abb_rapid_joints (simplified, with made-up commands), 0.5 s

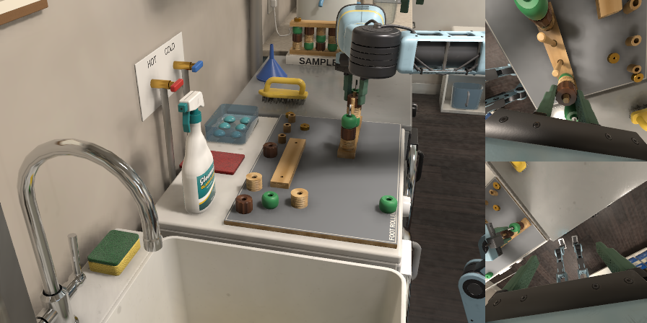R joints 132 20 -78 97 -69 106 -99, 428 -56 1173, 0 0 -100, 0 -100 0, 110. L joints 117 44 -95 109 92 -87 -35, 470 195 964, 0 0 -100, 98 -19 0, 36. Torso joints 438. Base. Camera -92 1441 1509, 53 -69 -48, -80 -59 -3
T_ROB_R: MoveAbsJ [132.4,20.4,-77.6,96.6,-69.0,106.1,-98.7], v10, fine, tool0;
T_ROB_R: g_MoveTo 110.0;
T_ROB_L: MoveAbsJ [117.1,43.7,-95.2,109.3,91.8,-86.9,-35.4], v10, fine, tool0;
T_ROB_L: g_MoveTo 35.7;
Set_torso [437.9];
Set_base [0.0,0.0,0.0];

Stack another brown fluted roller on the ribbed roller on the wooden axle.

T_ROB_L: MoveAbsJ [116.9,44.0,-95.1,109.3,91.9,-86.5,-35.6], v10, fine, tool0;
T_ROB_L: g_MoveTo 48.7;
Set_base [-0.2,0.1,0.0];
